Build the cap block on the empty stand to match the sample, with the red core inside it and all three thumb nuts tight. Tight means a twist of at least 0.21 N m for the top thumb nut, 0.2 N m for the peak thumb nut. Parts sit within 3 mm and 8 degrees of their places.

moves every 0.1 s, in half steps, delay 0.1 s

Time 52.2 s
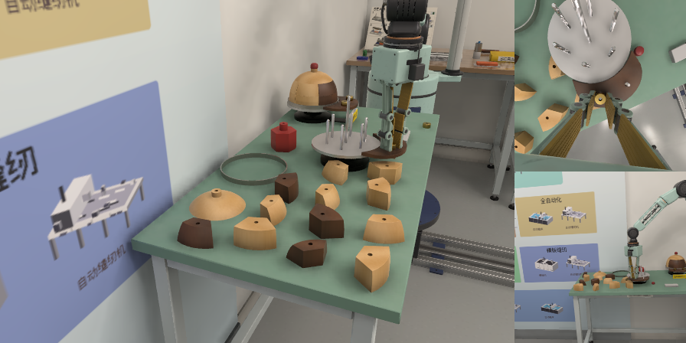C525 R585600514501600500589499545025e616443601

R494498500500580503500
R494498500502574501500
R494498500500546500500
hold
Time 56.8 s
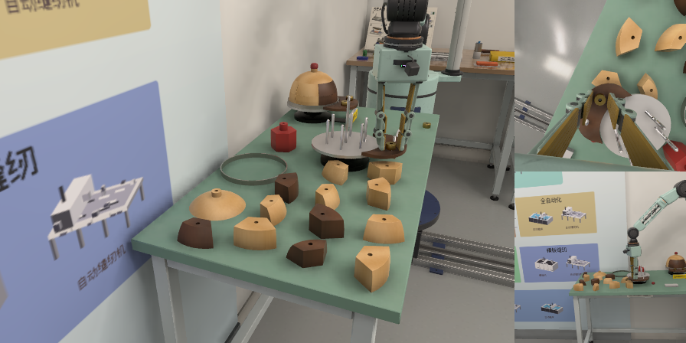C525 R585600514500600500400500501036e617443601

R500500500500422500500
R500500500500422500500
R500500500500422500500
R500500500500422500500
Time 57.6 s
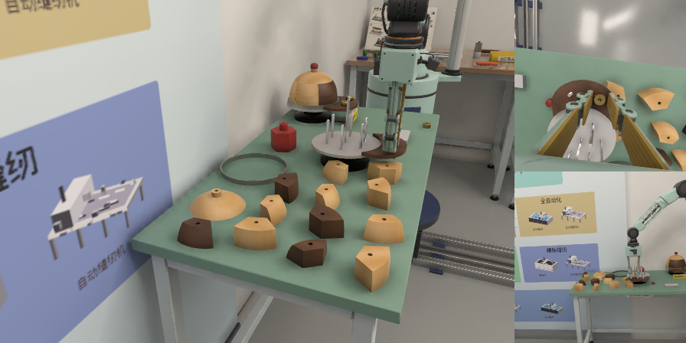C525 R585600514500600500464500407036e617443601

R500500500500424500500
R500500500500424500500
R500500500500422500500
R500500500500422500500
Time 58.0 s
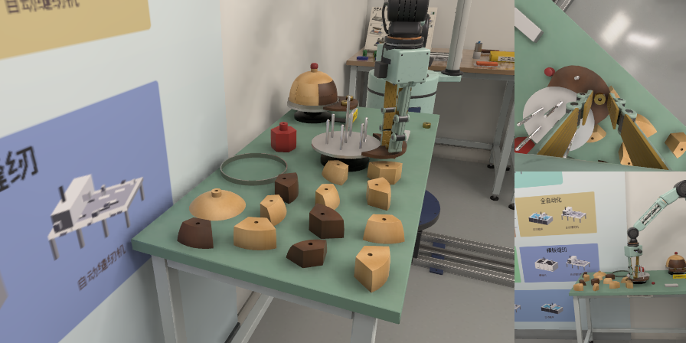C525 R585600514500600500524500403036e617443601

R500500500500422500500
R500500500500422500500
R500500500500436500500
R500500500500466500500
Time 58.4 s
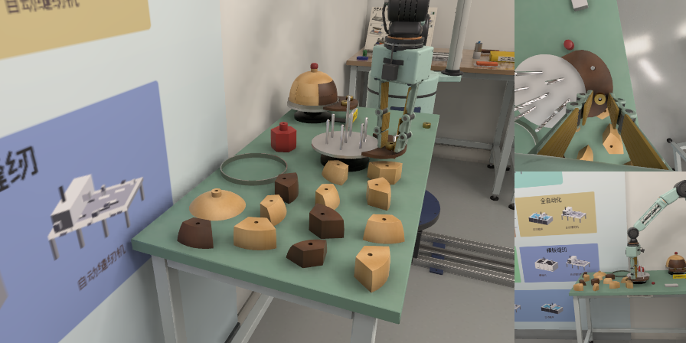C525 R585600514500600500575501434036e617443601

hold
hold
R500500500498502499463
hold
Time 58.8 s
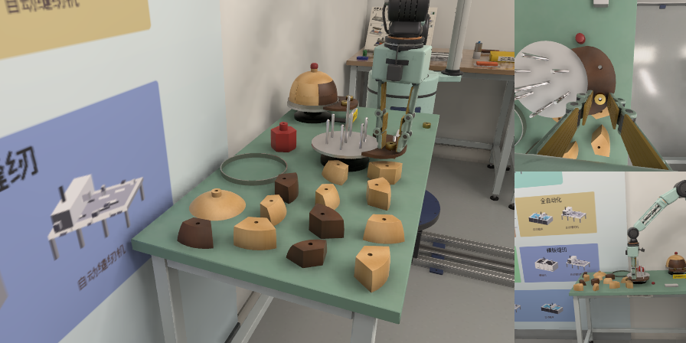C525 R585600514500600500584501446036e617443601

R500500500500500500500
R500500500
hold
hold
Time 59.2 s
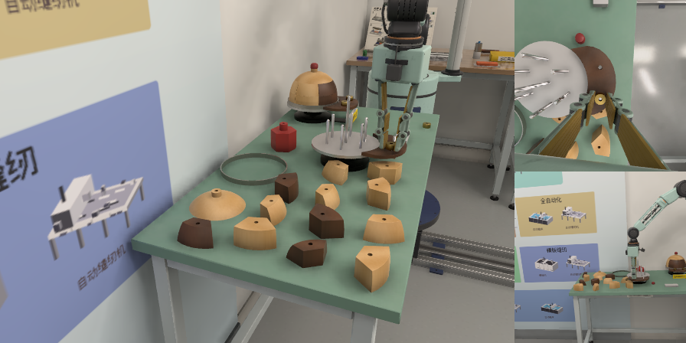C525 R585600514500600500584500446026e617443601

hold
hold
R500500500500534500500
R500500500500568500500
R500500500500580500500
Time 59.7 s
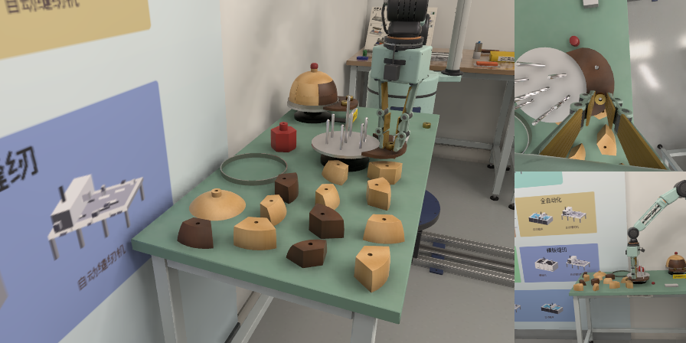C525 R585600514500600500573500432025e617443601

R500500500500580500500
R500500500500580500500
R501500498500580500500
R501500498500578500500
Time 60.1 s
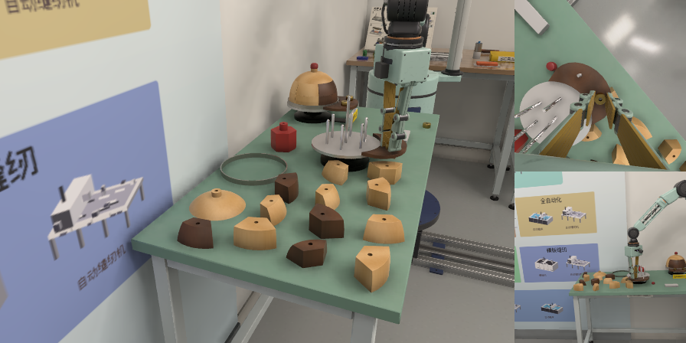C525 R585600514500600500519500402025e617443601

R501500498500578500500
R501500498500578500500
R501500498500578500500
R501500498500580500500
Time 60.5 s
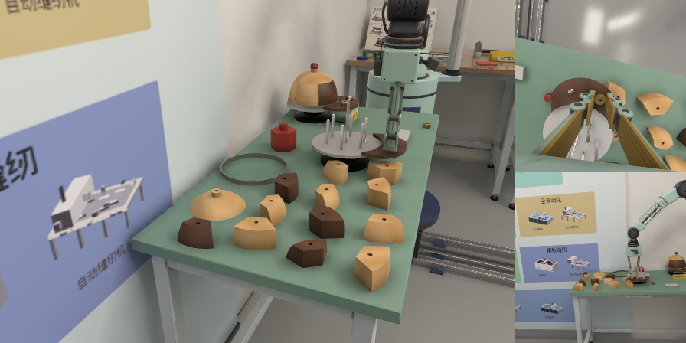C525 R585600514499600500460500408025e617443601

R500500497498580499500
R500500497498580499500
R500500497500578500500
R500500497500580500500
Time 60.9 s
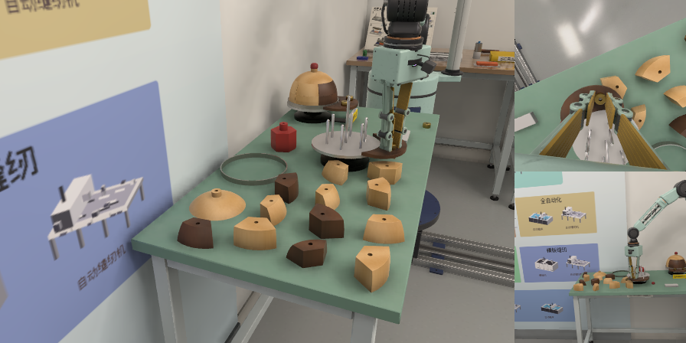C525 R585600514500600500414500449025e617443601

R500500497498580499500
R500500497497578500500
R500500497499580502500
R500500497500580500500
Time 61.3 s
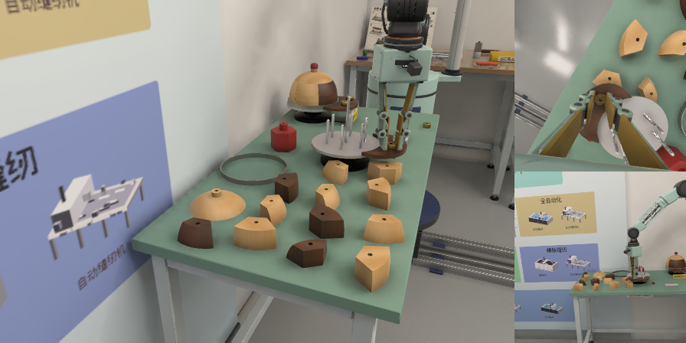C525 R585601514500600500400500508025e617443601

R500500497500578500500
R500498497499578502500
R500498497499580502500
R498498499500580500500
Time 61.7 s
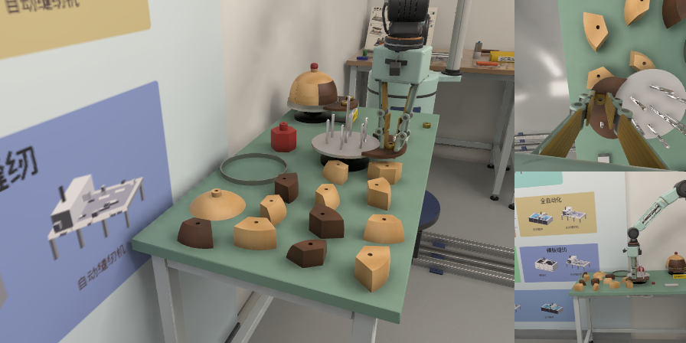C525 R585601514500600500424500564025e617443601

R497498497498578499500
R498498499499580502500
R498498499499580502500
R498498499500578500500
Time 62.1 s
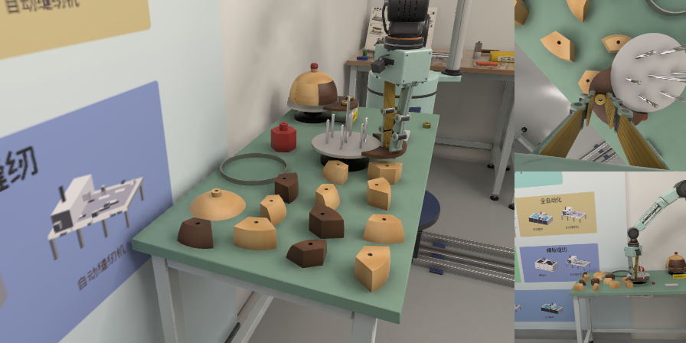C525 R585601514500600500475499597025e617443601

R498498499498578499500
R498498499499580502500
R498498499499580502500
R498498499500580500500
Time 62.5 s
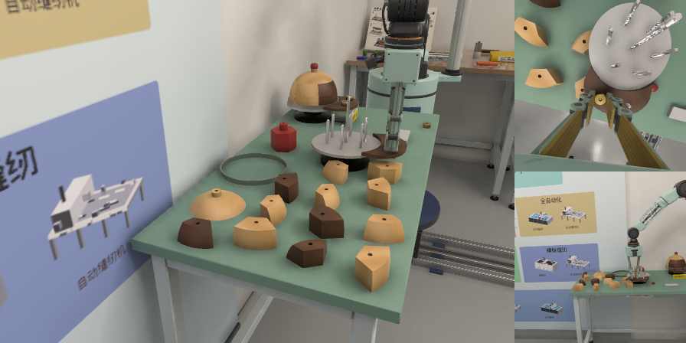C525 R585601514500600500536500593025e617443601

R498498499500578500500
R498498499500580500500
R498498499500580500500
R497498500499580502500
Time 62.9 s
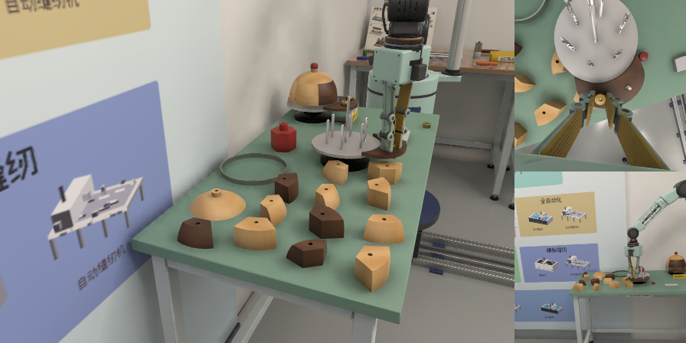C525 R585601514500600500584500555025e617443601

R498498499499578502500
R500498500500578500500
R500498500500570500500
R500498500499538502500
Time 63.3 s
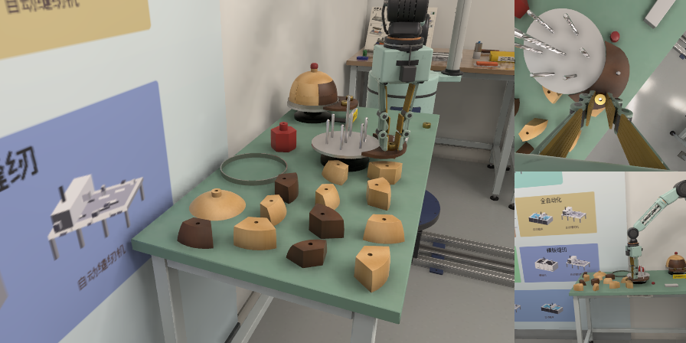C525 R585601514500600501600500498025e617443601

hold
R500498500500500500500
hold
R500498500500500500511
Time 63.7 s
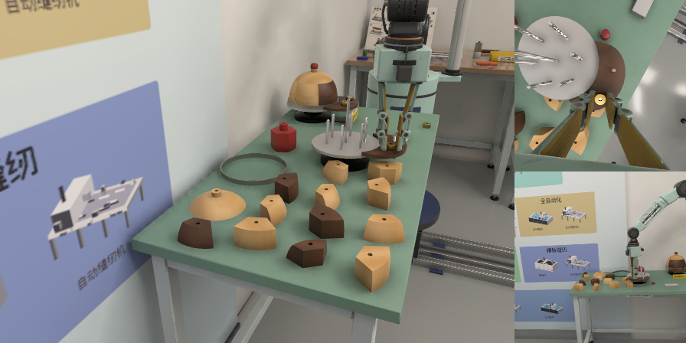C525 R585601514500600500599500488025e617443601

hold
hold
hold
R500502500500496500500
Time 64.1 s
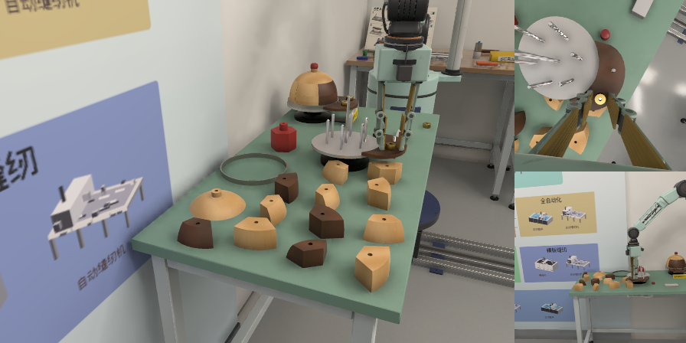C525 R585600514500600500599500487037e617443601

R500502500500486500500
R500502500500472500500
R500502500500448500500
R500500500500428500500
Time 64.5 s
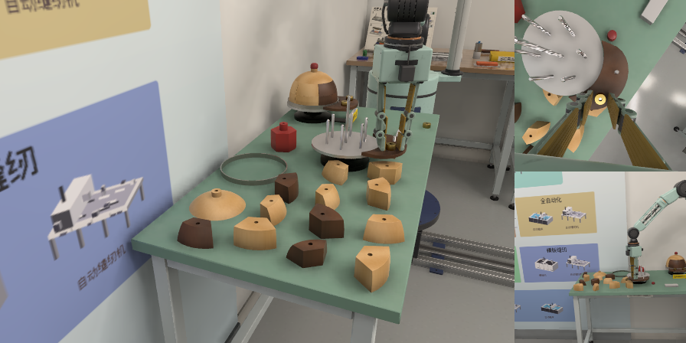C525 R585601514500600500600500504037e617443601

R500500500500422500500
R500500500500422500500
R500500500500422500500
R500500500500422500500
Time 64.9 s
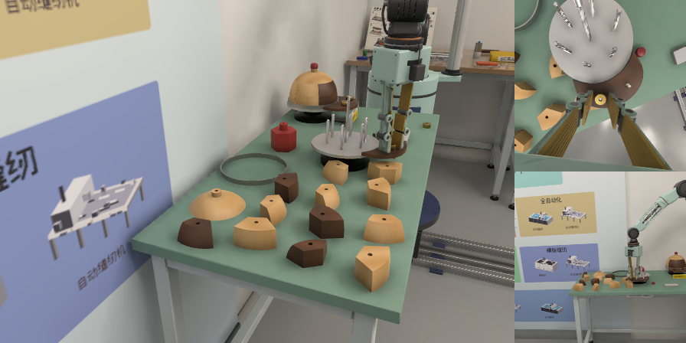C525 R585601514500600500580500560037e617443601

R500500500500422500500
R500500500500422500500
R500500500500424500500
R500500500500424500500
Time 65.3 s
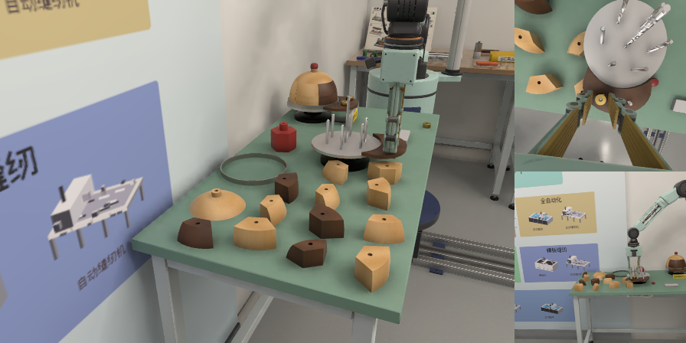C525 R585601514500600500531500595037e617443601

R500500500502422501500
R500500500502422501500
R500500500500422500500
R499500502500422500500
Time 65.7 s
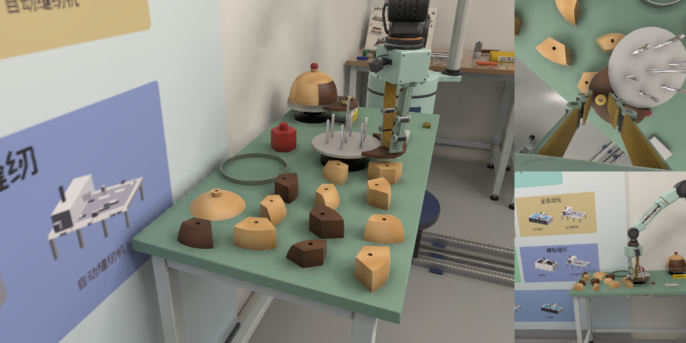C525 R585601514500600500471500596037e617443601

R500498500500422500500
R500500500500424500500
R500500500500424500500
R500500500500422500500
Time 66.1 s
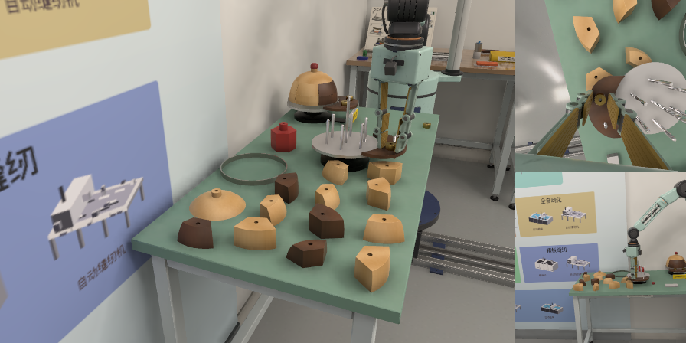C525 R585601514500600500422500563037e617443601

R500500500500422500500
R500500500500422500500
R500500500500422500500
R500500500500422500500
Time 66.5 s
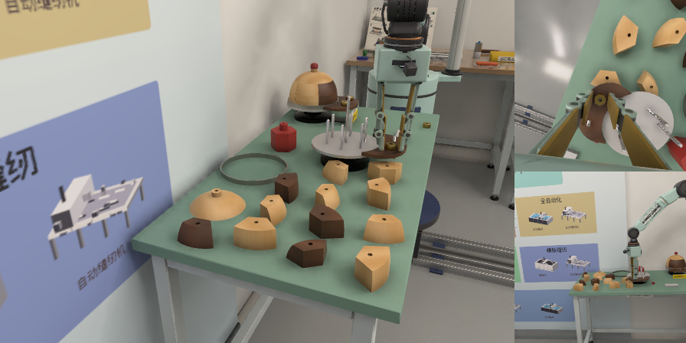C525 R585601514500600500400500507037e617443601

R500500500500422500500
R500500500500422500500
R500500500500422500500
R500500500500422500500
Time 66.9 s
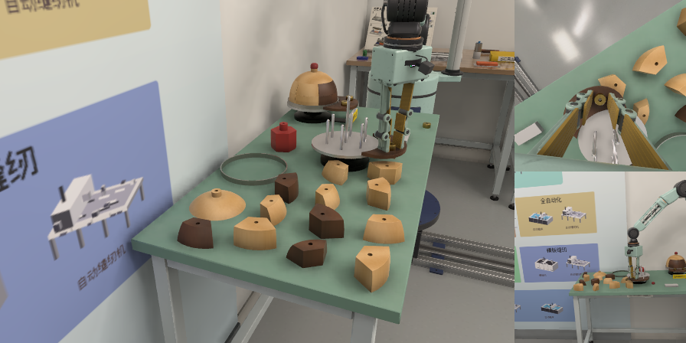C525 R585601514500600500414500449037e617443601

R500500500500422500500
R500500500500424500500
R500500500500422500500
R500500500500422500500
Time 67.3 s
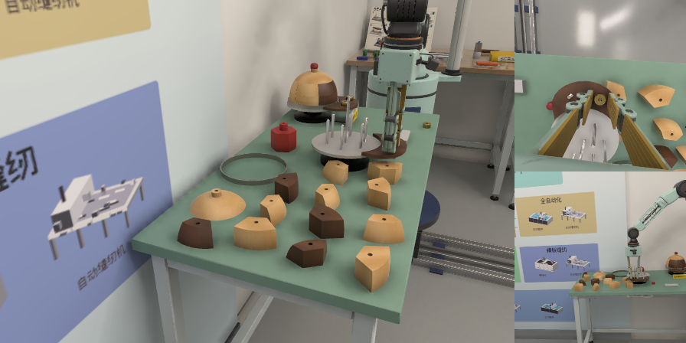C525 R585601514500600500459500409037e616443601

R500500500500424500500
R500500500500424500500
R500500500500422500500
R500500500500422500500
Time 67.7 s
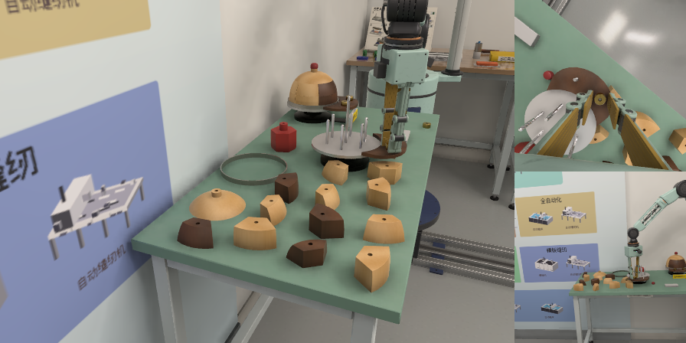C525 R585601514500600500518500402037e616443601

R500500500500422500500
R500500500500422500500
R500500500500422500500
R500500500500438500500
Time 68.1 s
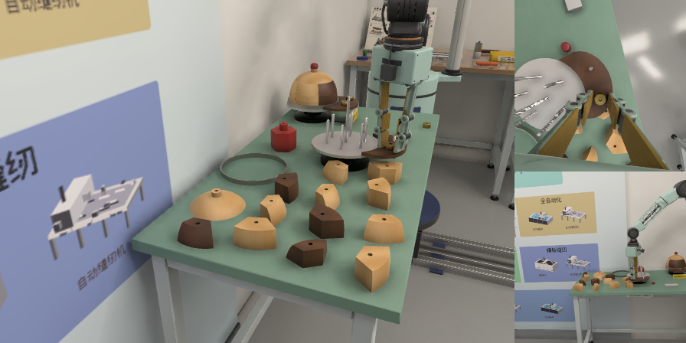C525 R585601514500600500571500430037e617443601

R500500500500470500500
hold
R500500500500500500500
R500500500500500500463
hold
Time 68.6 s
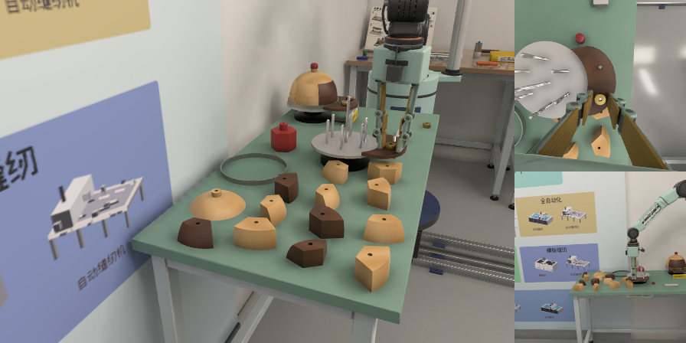C525 R585601514500600500584500446037e617443601

hold
hold
hold
hold
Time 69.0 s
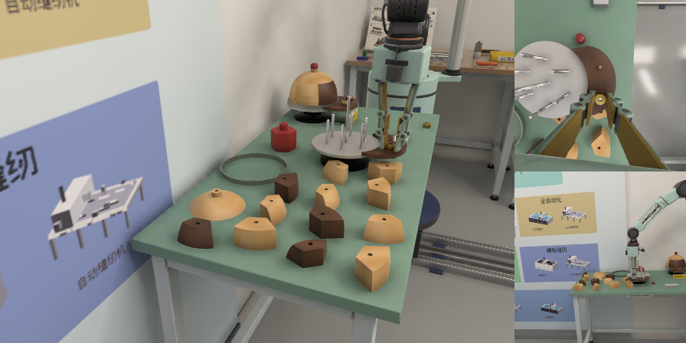C525 R585601514500600500584500446025e617443601

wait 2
R500500500500534500500
R500500500500570500500
R500500500500580500500
R500500500500578500500
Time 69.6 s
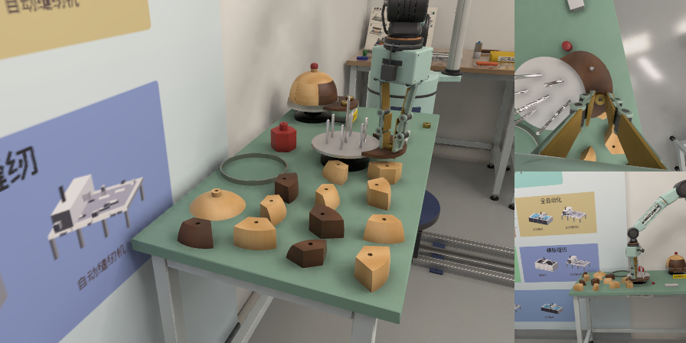C525 R585601514500600500561500421025e617443601

R500500500500580500500
R500500500500566500500
R501500498500542500500
R501500498500530500500
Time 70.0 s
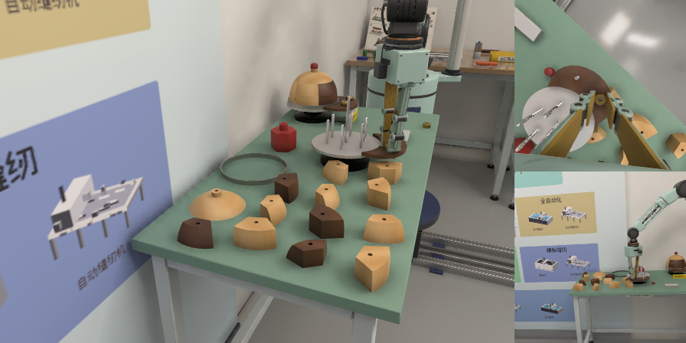C525 R585601514500600500513500401025e616443601

R501500498499526502500
R500500500499526502500
R501500498500526500500
R501500498500526497500
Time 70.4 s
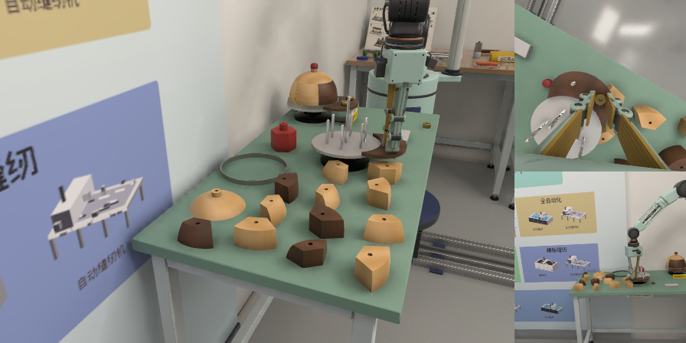C525 R585601514499600500492500400025e617443601

R501500498498526499500
R501500498500538500500
R501500498500560500500
R501500498500574500500
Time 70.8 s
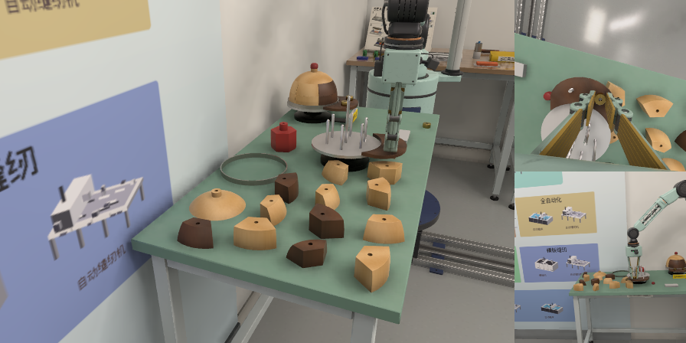C525 R585601514500600501464500407025e617443601

R500500497498578499500
R500500497498580499500
R500500497498580499500
R500500497500578500500
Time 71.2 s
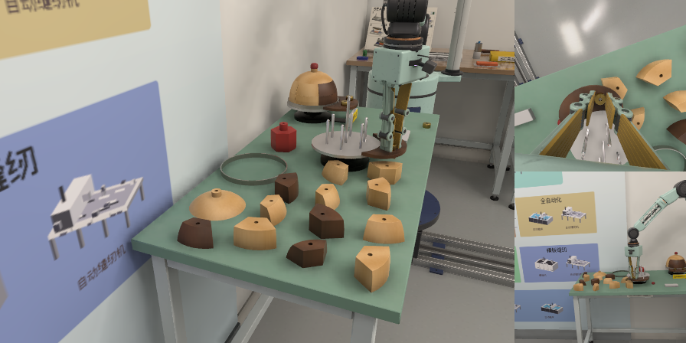C525 R585601514500600500417500444025e616443601

R500498497500580500500
R500498497500580500500
R500498497499580502500
R500498497499578502500
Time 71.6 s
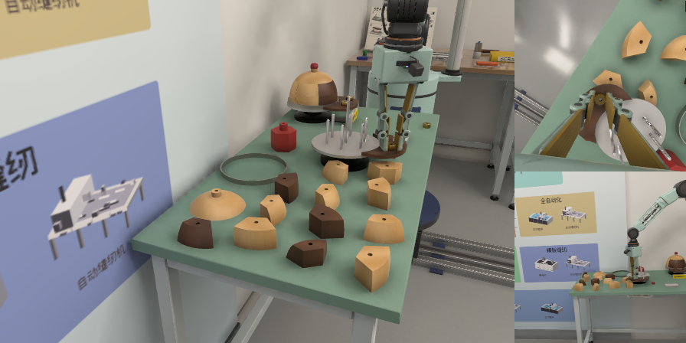C525 R585601514500600501400500502025e617443600

R500498497499562502500
R500498497499542502500
R500498497499530502500
R498498499500526500500
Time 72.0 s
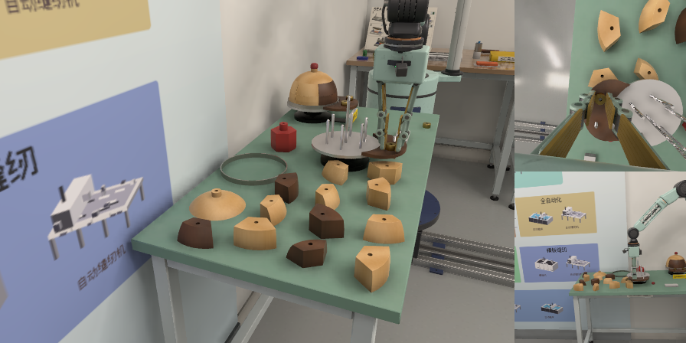C525 R585601514500600500410500543025e617443601

R498498499500526500500
R498498499500526500500
R500498497499526502500
R500498497499526502500
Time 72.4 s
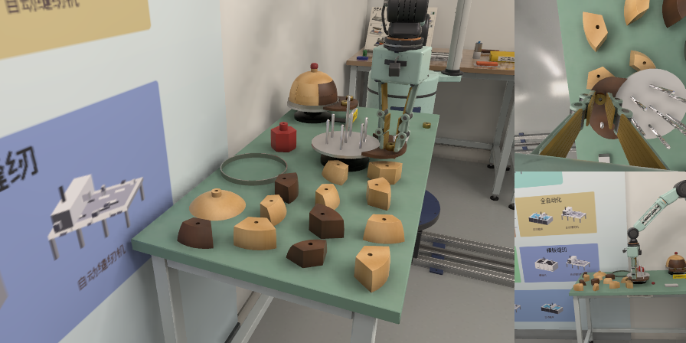C525 R585601514500600501421500561025e617443601

R498498499499540502500
R498498499500562500500
R498498499500576500500
R498498499500580500500
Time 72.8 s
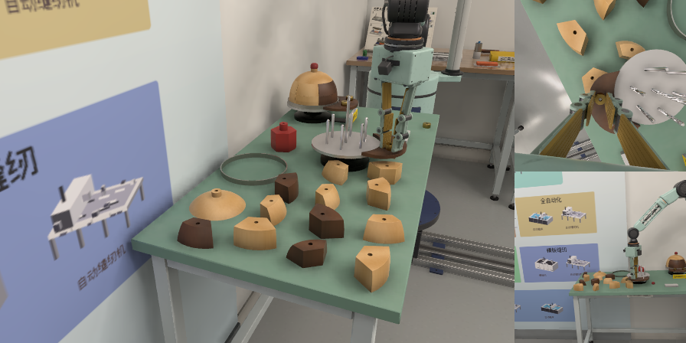C525 R585601514500600500449500586025e617443601

R498498499499580502500
R498498499499578502500
R498498499500578500500
R498498499498578499500
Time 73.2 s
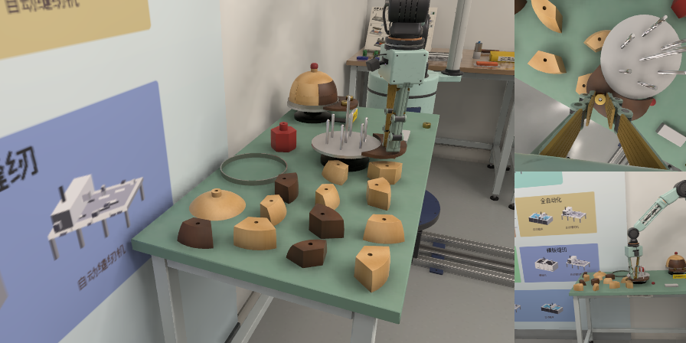C525 R585601514500600500509500600025e617443601

R498498499500580500500
R498498499500580500500
R498498499499580502500
R498498499499580502500
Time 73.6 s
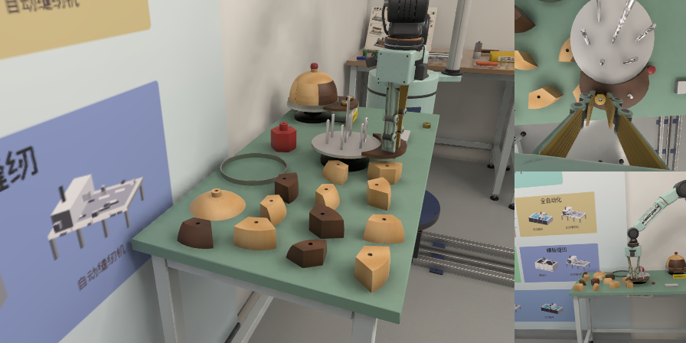C525 R585601514500600500565500576025e617443600

R498498499500578500500
R498498499499578502500
R498498499499580502500
R500498500500580500500
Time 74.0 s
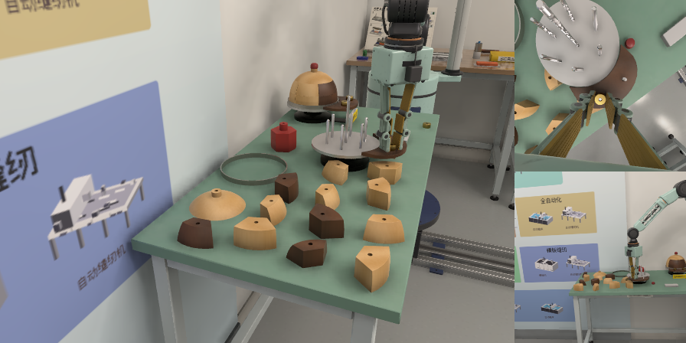C525 R585601514500600500597500525025e617443600

R500498500500564500500
R500498500500532500500
hold
hold
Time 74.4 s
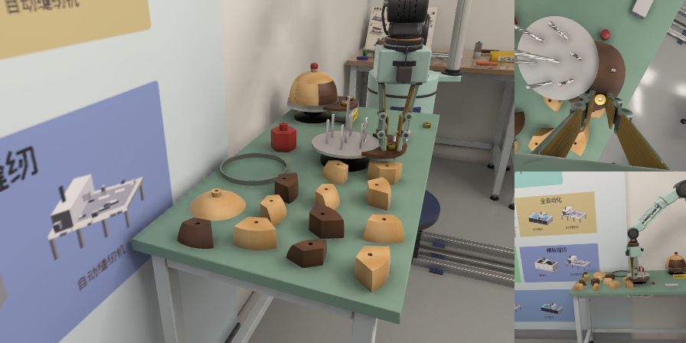C525 R585601514500600500599500487025e617443600

hold
hold
hold
R499496502
hold
hold
R500500500
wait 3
R500500500500500500511
hold
hold
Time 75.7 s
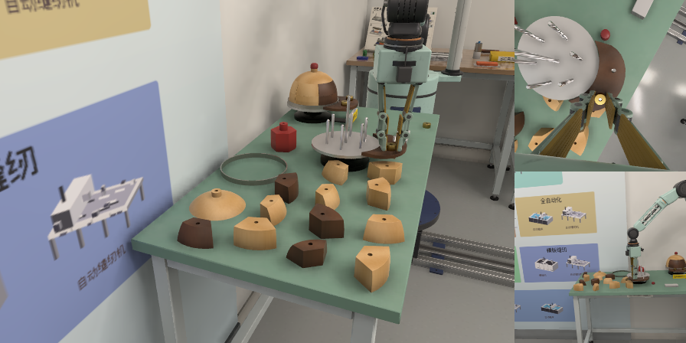C525 R585601514500600500599500487026e616443600

hold
R500500500500496500500
R499498502500486500500
R497498500500472500500
